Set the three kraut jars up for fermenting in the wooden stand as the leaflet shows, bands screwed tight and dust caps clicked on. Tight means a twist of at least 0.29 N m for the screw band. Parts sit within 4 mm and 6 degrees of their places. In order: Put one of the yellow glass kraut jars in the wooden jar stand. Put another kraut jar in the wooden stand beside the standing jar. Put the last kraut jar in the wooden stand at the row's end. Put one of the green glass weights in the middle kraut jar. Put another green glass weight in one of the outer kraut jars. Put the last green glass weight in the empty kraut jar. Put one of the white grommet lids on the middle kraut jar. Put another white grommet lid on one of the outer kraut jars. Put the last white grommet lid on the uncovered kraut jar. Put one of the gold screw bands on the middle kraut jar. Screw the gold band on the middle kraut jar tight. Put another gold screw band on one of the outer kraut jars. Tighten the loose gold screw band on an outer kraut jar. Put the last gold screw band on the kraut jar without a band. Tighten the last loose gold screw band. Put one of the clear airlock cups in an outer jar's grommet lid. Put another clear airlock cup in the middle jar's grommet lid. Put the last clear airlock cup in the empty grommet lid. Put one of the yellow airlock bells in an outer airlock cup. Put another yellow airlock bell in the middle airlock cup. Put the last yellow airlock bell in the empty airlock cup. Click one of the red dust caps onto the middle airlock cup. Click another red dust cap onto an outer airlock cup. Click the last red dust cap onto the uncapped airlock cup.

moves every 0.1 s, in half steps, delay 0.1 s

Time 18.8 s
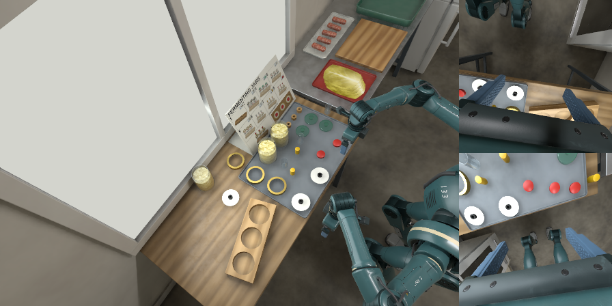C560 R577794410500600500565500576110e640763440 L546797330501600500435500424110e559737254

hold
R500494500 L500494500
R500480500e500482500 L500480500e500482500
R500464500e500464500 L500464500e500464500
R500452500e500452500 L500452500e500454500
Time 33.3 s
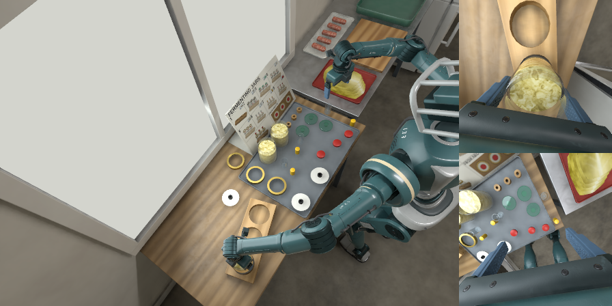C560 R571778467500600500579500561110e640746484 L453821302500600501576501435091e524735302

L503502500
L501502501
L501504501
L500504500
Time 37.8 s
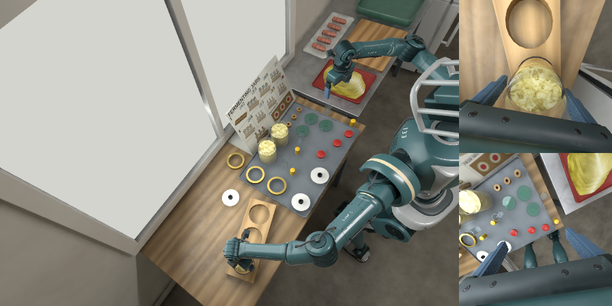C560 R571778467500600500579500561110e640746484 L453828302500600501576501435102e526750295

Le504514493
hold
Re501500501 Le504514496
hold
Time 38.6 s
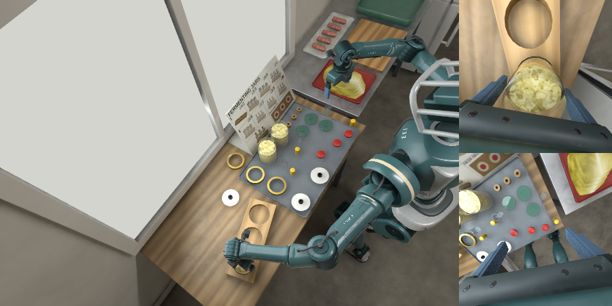C560 R571778467500600500579500561110e639747483 L453828302500600501576500435102e528755294

hold
L500480500
L500460500
L500440503
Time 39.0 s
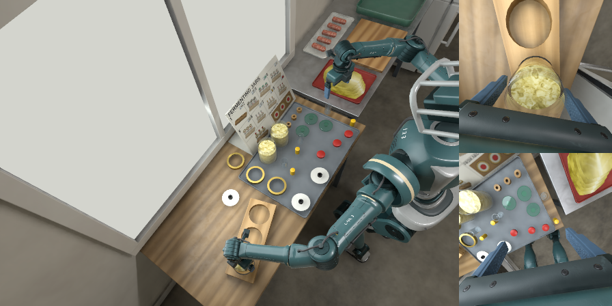C560 R571778467500600500579500561110e639747483 L453826302500600501576500435102e528754293

L502432513500500500504
L511434539
L519446568
L525462592
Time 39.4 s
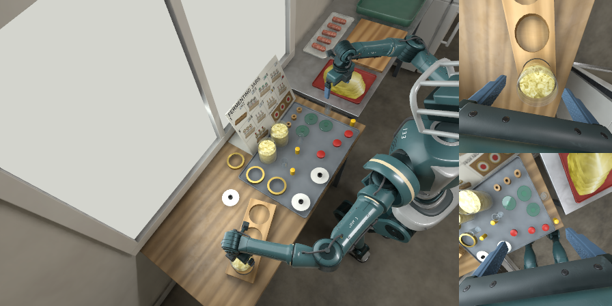C560 R571778467500600500579500561110e639747483 L455812308500600501576501435106e530753291

L528474603
L530484607
L529490609
L527496610
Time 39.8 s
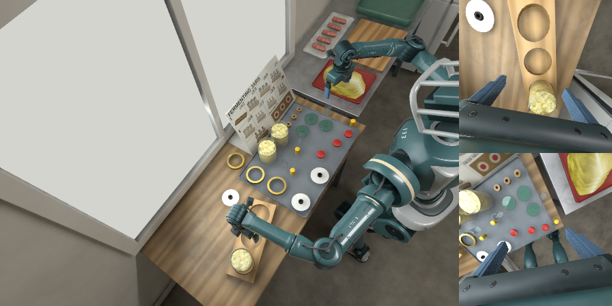C560 R571778467500600500579500561110e639747483 L461807329500600501576501435106e529753292

L526498609
L527498610
L529500609
L530502607e466504550
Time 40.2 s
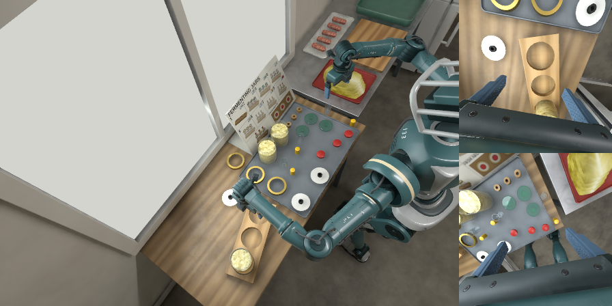C560 R571778467500600500579500561110e639747483 L466806352500600501576500435106e523754299

L529502609500500500503e463502553
Re503498500 L530504610e464500561
L531506612
L529502609
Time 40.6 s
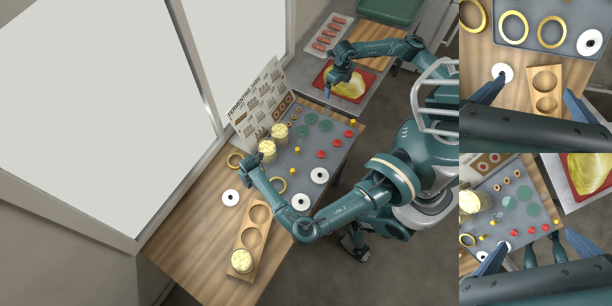C560 R571778467500600500579500561110e640746484 L473807375500600500576500435109e516755310

L528506606
L527508608
L529510609
L527510610e482500592
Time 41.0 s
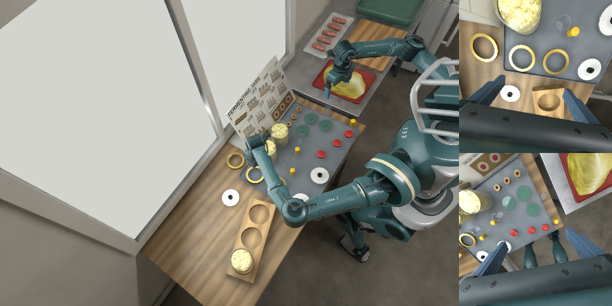C560 R571778467500600500579500561110e640746484 L479808398500600500576500435109e510756327

L527512608
L525512603
L525516595
L520518574
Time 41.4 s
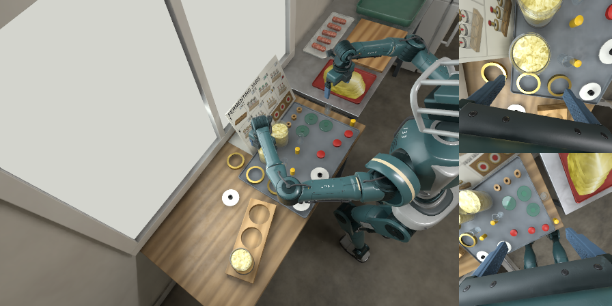C560 R571778467500600500579500561110e640746484 L485811420500600500576500435109e507757346

L514520550
L507518528
L505514512
L500508503
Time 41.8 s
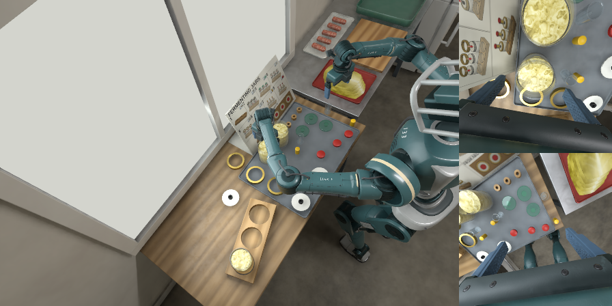C560 R571778467500600500579500561110e640746484 L488815430500600501576500435109e508759357

hold
hold
hold
L500510500
L500524500
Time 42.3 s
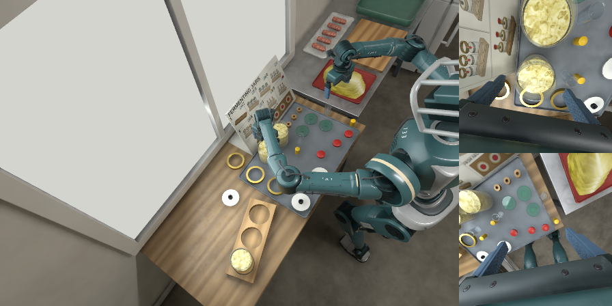C560 R571778467500600500579500561110e640746484 L487816430500600501576501435109e508759358

L500538500
L501546499
L501548499
L501542501
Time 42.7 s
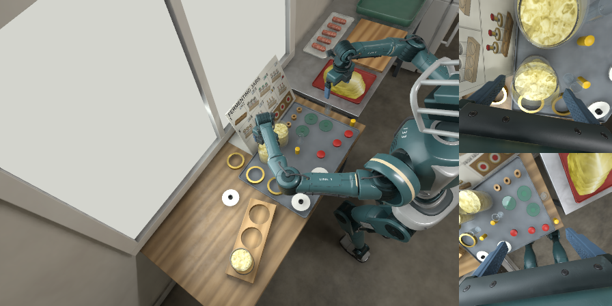C560 R571778467500600500579500561110e640746484 L488824430500600501576500435109e508762358

L500532503501500499500
L499522501501500499472
L500512500
L500506500
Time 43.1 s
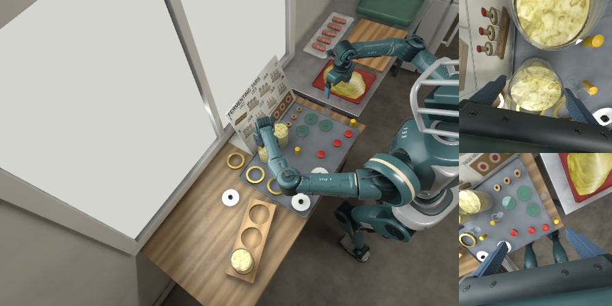C560 R571778467500600500579500561110e640746484 L488830430501600501576500435102e509765359

L500502500
hold
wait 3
L497486495
L495468485
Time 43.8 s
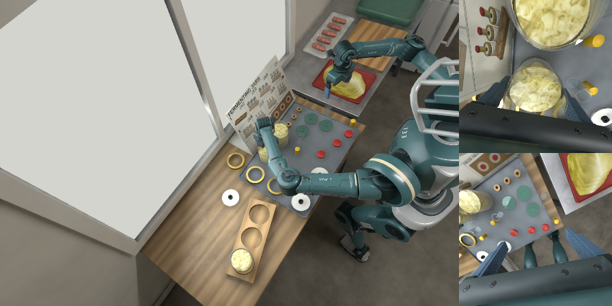C560 R571778467500600500579500561110e640746484 L488830430501600501576500435091e509765359

L491448459
L485436433
L478446411
L476460404
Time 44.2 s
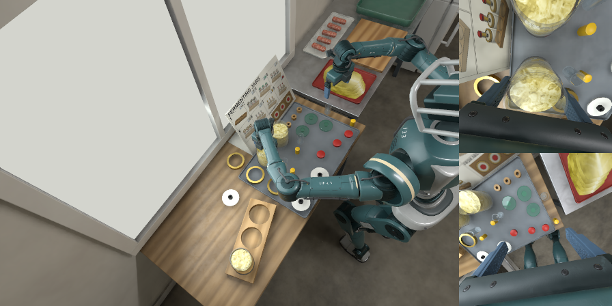C560 R571778467500600500579500561110e640746484 L486823422501600501576500435091e508762350

L479474398
L477478396
L476482395
L476486395
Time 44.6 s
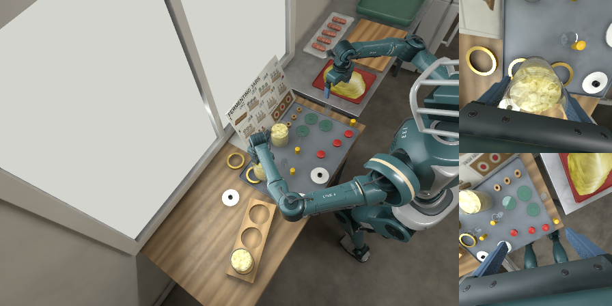C560 R571778467500600500579500561110e640746484 L481817401501600501576500435091e509759330

L476490395
L475490397
L475492397
L476494395
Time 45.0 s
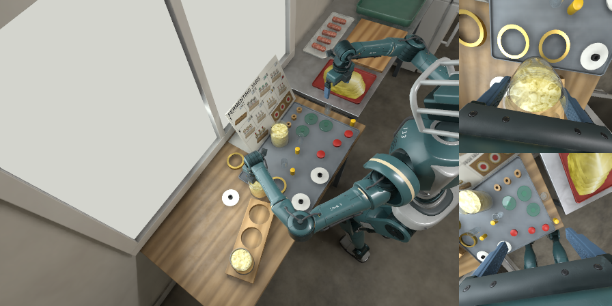C560 R571778467500600500579500561110e640746484 L475816379501600501576500435091e514757314

L477494394
L476494395
L476496398
L477498396
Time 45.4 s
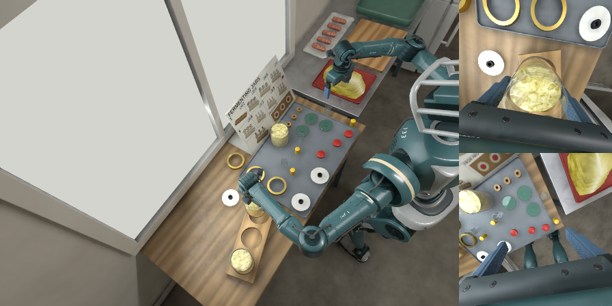C560 R571778467500600500579500561110e640746484 L470816357501600502576500435091e522754301

L479500401e528496463
L480502409e525502469
L484502431499500501500
L490502454
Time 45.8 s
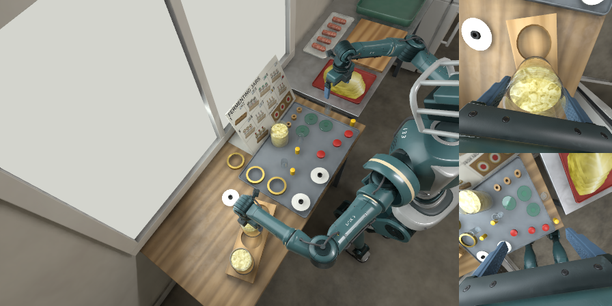C560 R571778467500600500579500561110e640746484 L465817336501600501576500435091e528753293

L496504472
L498504485
hold
L500496500
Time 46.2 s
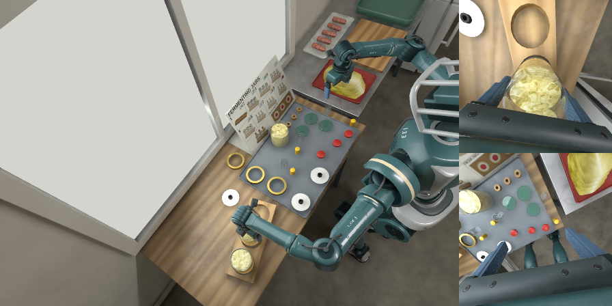C560 R571778467500600500579500561110e640746484 L463819329500600501576500435091e530753292

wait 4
L501492501
hold
hold
hold
L503496500
L503500500
L503504500
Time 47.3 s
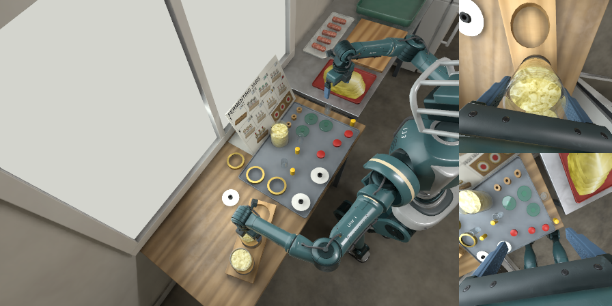C560 R571778467500600500579500561110e640746484 L463819329500600501576500435091e530753292

L500506500
L500506500
L501504501
L501502501
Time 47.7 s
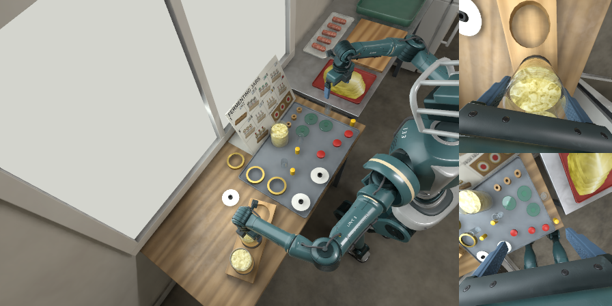C560 R571778467500600500579500561110e640746484 L463822328500600501576500435091e529753292

L500502500
L500504500
L503506500
L503504500
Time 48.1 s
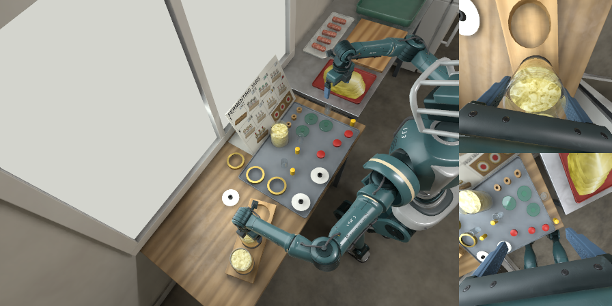C560 R571778467500600500579500561110e640746484 L463824329500600501576500435091e529753292

L500504500
L500504500
L501506501
L503504500
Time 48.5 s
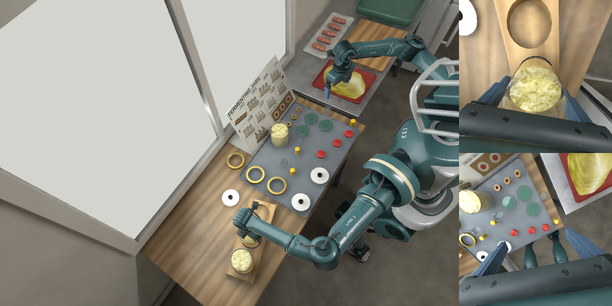C560 R571778467500600500579500561110e640746484 L463826329500600501576500435091e529753293

L501504501
L500502500
hold
hold
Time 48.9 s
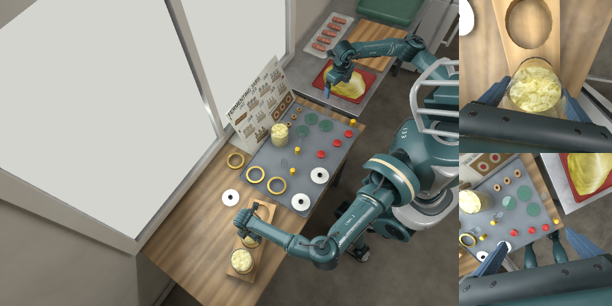C560 R571778467500600500579500561110e640746484 L463828329501600501576500435091e528753293

L500502500500500500514
L500500500500500500511
hold
hold
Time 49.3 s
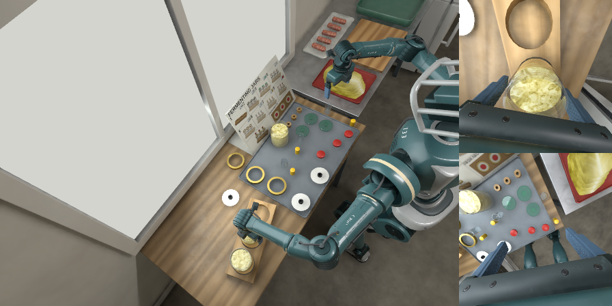C560 R571778467500600500579500561110e640746484 L463828329501600501576500435102e528753293

L501500499
hold
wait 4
L500502500
hold
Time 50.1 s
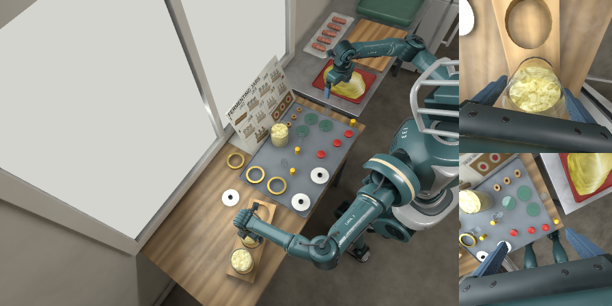C560 R571778467500600500579500561110e640746484 L463828329501600501576500435102e528753293

hold
hold
L500480500
L499458501
